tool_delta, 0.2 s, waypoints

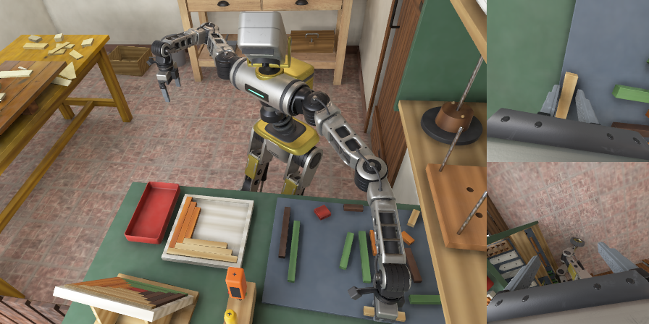R -393 874 1299, 0 100 0, 27 0 96, 110. L 294 1018 363, 0 100 0, 19 0 98, 32. Base. Camera 1049, -6 72 69, 100 8 0

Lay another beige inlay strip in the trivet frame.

R500500500 L500500500500500500480
